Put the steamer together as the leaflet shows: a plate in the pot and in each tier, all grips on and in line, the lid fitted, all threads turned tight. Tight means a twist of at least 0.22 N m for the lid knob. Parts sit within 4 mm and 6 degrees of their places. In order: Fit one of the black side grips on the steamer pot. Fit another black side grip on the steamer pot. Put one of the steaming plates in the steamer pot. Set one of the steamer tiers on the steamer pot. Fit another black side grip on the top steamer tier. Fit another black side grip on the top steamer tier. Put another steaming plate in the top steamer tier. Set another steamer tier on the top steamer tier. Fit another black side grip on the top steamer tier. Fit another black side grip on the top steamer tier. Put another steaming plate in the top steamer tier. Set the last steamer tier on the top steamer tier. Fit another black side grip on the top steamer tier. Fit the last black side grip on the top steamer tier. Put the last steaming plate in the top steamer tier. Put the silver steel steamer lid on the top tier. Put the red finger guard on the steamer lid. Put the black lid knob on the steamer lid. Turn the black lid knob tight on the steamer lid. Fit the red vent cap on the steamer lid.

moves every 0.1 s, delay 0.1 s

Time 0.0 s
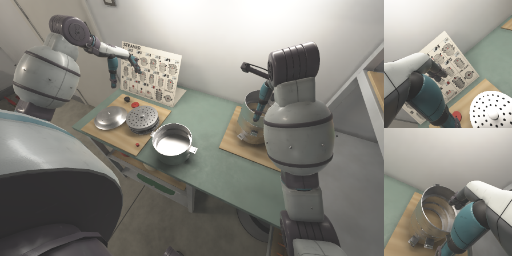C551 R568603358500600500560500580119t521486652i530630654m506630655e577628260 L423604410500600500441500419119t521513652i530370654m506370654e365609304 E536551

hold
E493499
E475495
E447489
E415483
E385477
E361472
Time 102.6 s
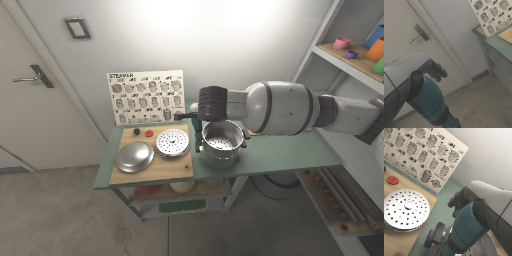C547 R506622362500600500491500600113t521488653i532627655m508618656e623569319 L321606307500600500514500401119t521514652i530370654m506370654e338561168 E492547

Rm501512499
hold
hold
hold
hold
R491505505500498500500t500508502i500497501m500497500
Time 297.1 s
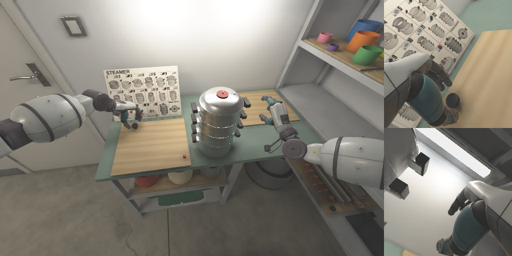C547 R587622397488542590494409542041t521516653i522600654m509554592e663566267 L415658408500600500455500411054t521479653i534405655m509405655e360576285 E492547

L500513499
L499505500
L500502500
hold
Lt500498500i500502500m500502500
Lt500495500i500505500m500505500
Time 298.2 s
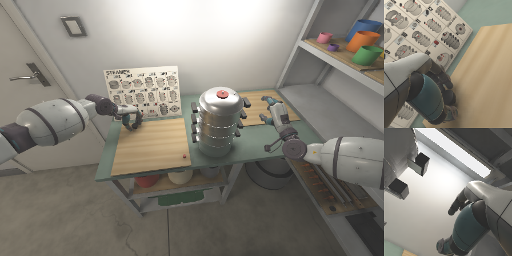C547 R587622397488542590494409542041t521516653i522600654m509554592e663566267 L415662408500600500455500411037t522472653i534415655m509414655e361577285 E492547

Lt500495500i500506500m500505500
Lt500495500i500506500m500505500
Lt500499500i500503500m500505500
Lt500498499m500501499
Lt501490497i499505498m500503498
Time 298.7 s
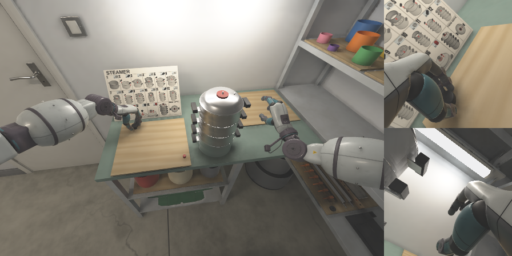C547 R587622397488542590494409542041t521516653i522600654m509554592e663566267 L415662408500600500455500411029t521470654i534421655m509420655e361577285 E492547

Lt501481495i499508497m500506497
Lt502477494i498511497m500509497
Lt502479495
Li498511497
Lm499510496
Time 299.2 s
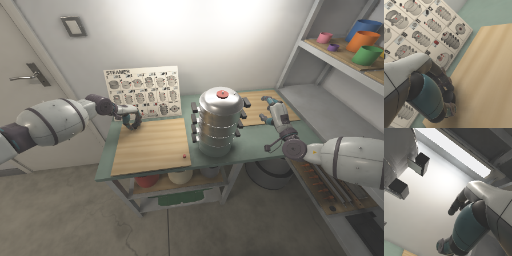C547 R587622397488542590494409542041t521516653i522600654m509554592e663566267 L415662408500600500455500411026t521466653i534421655m509419654e361577285 E492547

hold
hold
Rt506503501i500505500m500500502
Rt537522498i501524497m499499519
Rt562549483i506549487m497536555
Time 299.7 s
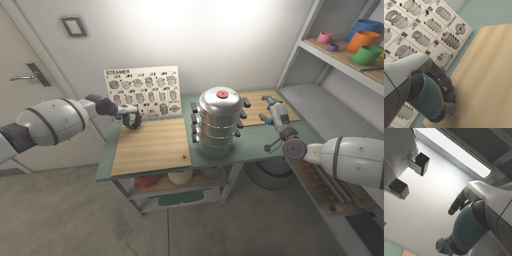C547 R587622397488542590494409542039t535522654i522609654m509553599e663566267 L415662408500600500455500411026t521466653i534421655m508419654e361577285 E492547

Rt559573462i512558476m497600552
Rt523582446i511548471m499623513
Rt487565454i510526479m501589480
Rt479534477i505512488
Rt489509496i503503497m500507494
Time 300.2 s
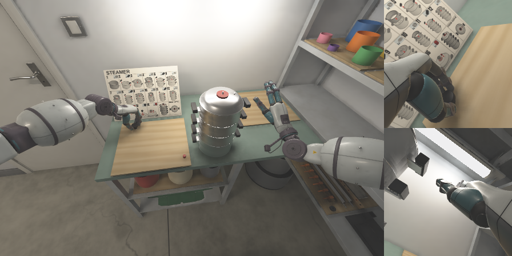C547 R587622397488542590494409542035t579623594i537675622m506682634e663566267 L415662408500600500455500411026t521466653i534421655m508419654e361577285 E492547

Rt495496507i502493508m500476514
Rt491486516i503476521m500407518
Rt481479519i503470523m501375471
Rt472478514m501407429
Rt479485509i501487507
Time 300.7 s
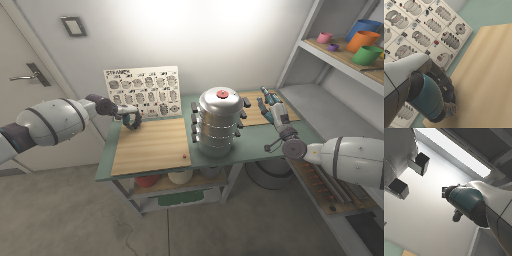C547 R587622397488542590494409542000t556604616i541647645m507553610e663566267 L415662408500600500455500411026t521466653i534421655m508419654e361577285 E492547

Rt488496499i499489505
Rt497497500m500500493
hold
R496496495499498500500 L500493500
R490489485496494499500 L501480500e495488500
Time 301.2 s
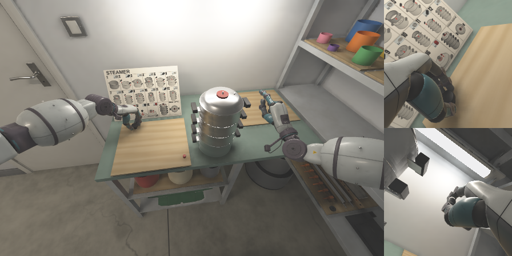C547 R587622397487543589494410542000t544597617i540636650m507550581e663565267 L415661408500600500455500411026t521466653i534421655m508419654e361577284 E492547

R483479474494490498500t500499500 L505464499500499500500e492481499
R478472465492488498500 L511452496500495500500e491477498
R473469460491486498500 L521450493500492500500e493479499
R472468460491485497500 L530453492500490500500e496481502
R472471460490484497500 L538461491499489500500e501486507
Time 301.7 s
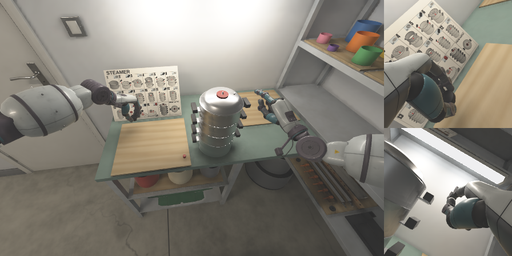C547 R575610380472555579481416551000t544596617i540636650m507550581e669551255 L423640407500600501464501407026t521466653i534421655m508419654e357567285 E492547

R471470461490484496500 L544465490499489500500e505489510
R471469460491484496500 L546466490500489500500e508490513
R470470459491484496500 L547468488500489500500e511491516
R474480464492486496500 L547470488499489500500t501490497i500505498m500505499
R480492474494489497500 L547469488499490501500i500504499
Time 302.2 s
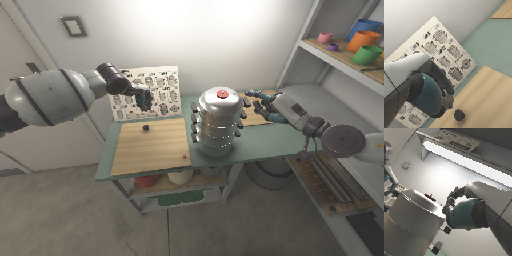C547 R560596359459568560461427556000t544596617i540636650m507550581e672539242 L446622400501600500483500401000t523447648i532432652m508429650e362562291 E492547

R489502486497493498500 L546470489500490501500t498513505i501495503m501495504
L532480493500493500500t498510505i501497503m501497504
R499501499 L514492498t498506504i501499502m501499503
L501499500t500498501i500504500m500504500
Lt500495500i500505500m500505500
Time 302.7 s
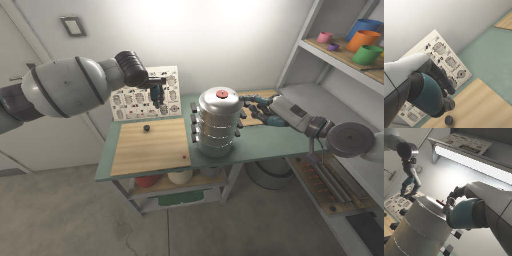C547 R556597355457571556456429556000t544596617i540636650m507550581e672538240 L459614397500600500493500400006t521455653i534430655m509428654e367561297 E492547

R499500500 Lt500495500i500505500m500505500
Lt500496500i500504500m500505500
Li500501500m500501500
L495506502t500502500i500496500m500497500
L487516504500501500500t500514501i501485501m500485501
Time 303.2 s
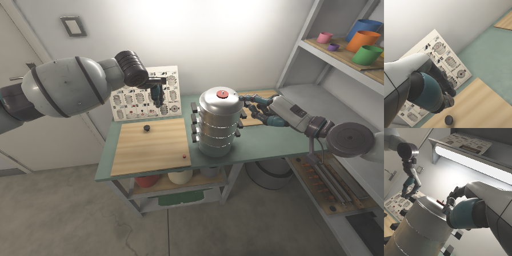C547 R556597355457571556456429556000t544596617i540636650m507550581e672538241 L458614397500600500493500400000t522451653i534434655m509433654e367561297 E492547

L477528506t500525501i500476501m500481500
L470537508500502500500t500525500i500476500m500477500
L466543510500502500500m500484500e490514486
L465544510500502500500i500493499e491512487
L467543510e493513488
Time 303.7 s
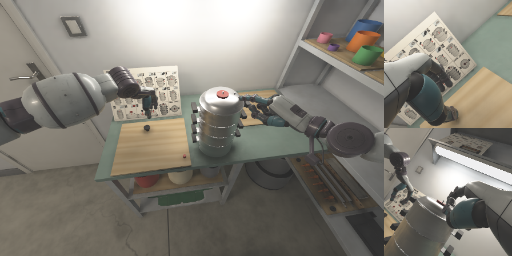C547 R556596355457571556456429556000t544596617i540636650m507550581e672538241 L444633402500600500490500401053t521479654i534406655m509405655e363567291 E492547

L469543509501502500500e496515489
L475540507e498515492
R500500500 L484532504e500512495
L494520502500501500500
L499508501
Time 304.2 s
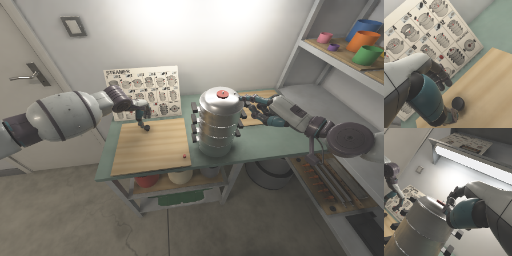C547 R557596355457571556456429555000t544596617i540636650m507550581e673538241 L433650405500600500487500401054t521480654i534405655m509405655e362574288 E492547

hold
hold
L500501500
L501508499
L502516498
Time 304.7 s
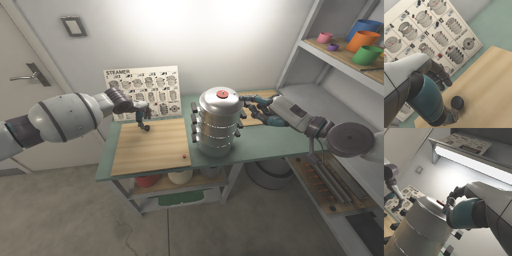C547 R556597355457571556456429555000t544596617i540636650m507550581e672538241 L433652405500600500487500401054t521480654i534405655m509405655e363574288 E492547

L502521498
L501521499
L500518499
L500512500
L500506500
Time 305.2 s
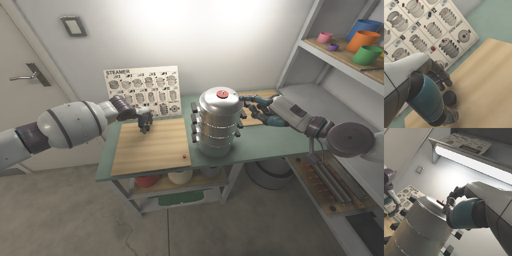C547 R556597355457571556456429556000t544596617i540636650m507550581e672538241 L434661404500600500487500401054t521480654i534405655m509405655e364579288 E492547

hold
hold
Lt500497500i500502500m500502500
Lt500493500i500505500m500506500
hold
Lt500495500i500505500m500506500
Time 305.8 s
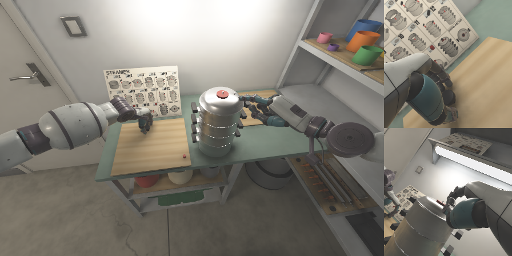C547 R556597355457571556456429556000t544596617i540636650m507550581e672538241 L434662404500600500487500401044t522474654i534409655m509410655e365580288 E492547

Lt500496500i500505500m500506500
Lt500496500i500505500m500506500
Lt500495500i500505500m500506500
Lt500495500i500505500m500506500
Lt500495500i500505500m500506500
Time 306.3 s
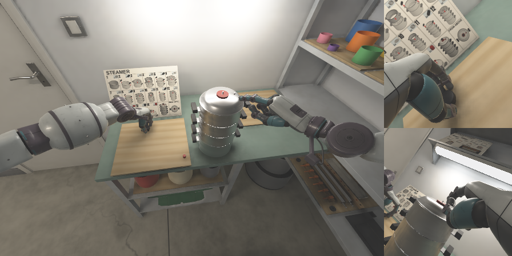C547 R556597355457571556456429556000t544596617i540636650m507550581e672538241 L434662404500600500487500401030t522468654i534417655m509418655e365580288 E492547

Lt500500499i500505500m500501499
Li500505500
Lt500493499i499501500m500504499
Lt501485497i499503498m499508498
Lt501481496i499505498m499509497
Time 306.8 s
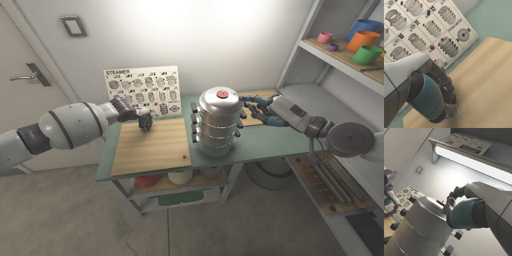C547 R556597355457571556456429556000t544596617i540636650m507550581e672538241 L434662404500600500487500401027t522468653i534420655m509420655e364580288 E492547

Li499507498
Lm500509497
hold
hold
L500487500
L500472500e493485500
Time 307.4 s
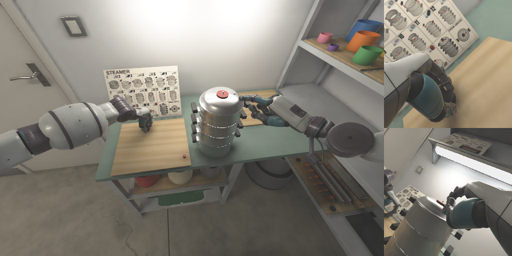C547 R556597355457571556456429556000t544596617i540636650m507550581e672538241 L434662404500600500487500401026t522467653i534420654m509420655e364579288 E492547

L501454500500499500500t501483496i499507498m500510497e491477501
L504447499500498500500e492476501
L511444497500496500500t501482495i499508498m499510496e496478504
L519447496500495500500t501479494m499511495e500480507
L528453493499494500500t501477494i499510497m499512495e506483512
